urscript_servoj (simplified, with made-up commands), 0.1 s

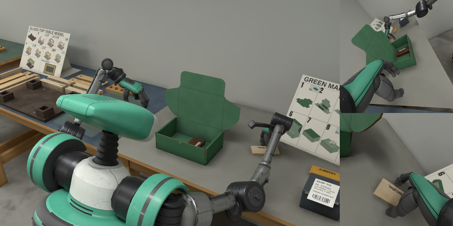R joints 90 27 -26 55 55 -81 -24, 764 -277 814, 1 1 -100, 87 50 1, 77, tips 15 0 124, 24 90 125, 6 93 125, -10 40 66, -21 39 59. L joints 85 40 -14 89 88 -110 -31, 573 248 946, 2 -7 -100, -36 93 -7, 41, tips 15 -18 124, 24 -75 125, 7 -75 126, -10 -40 66, -22 -39 60. Torso joints 75. Base. Camera -417 -610 1629, 72 50 -48, 56 -83 -2
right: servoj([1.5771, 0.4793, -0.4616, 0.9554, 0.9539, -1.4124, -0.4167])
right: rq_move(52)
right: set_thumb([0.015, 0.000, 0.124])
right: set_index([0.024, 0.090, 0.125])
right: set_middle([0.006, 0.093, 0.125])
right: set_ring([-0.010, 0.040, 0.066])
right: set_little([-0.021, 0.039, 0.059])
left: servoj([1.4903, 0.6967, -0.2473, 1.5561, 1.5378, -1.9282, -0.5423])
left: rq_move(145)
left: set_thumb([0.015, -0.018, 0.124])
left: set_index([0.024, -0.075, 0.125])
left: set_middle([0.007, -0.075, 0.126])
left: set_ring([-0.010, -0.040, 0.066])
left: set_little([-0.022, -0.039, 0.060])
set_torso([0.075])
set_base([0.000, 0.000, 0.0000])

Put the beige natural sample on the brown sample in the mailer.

right: servoj([1.5800, 0.4756, -0.4655, 0.9410, 0.9521, -1.4156, -0.4198])
right: rq_move(100)
right: set_thumb([0.015, 0.005, 0.124])
right: set_index([0.024, 0.084, 0.125])
right: set_middle([0.006, 0.089, 0.125])
left: servoj([1.4932, 0.6952, -0.2492, 1.5532, 1.5365, -1.9284, -0.5428])
left: rq_move(144)
left: set_middle([0.006, -0.076, 0.125])
left: set_ring([-0.010, -0.041, 0.066])
left: set_little([-0.021, -0.038, 0.059])
set_base([0.000, 0.000, -0.0001])
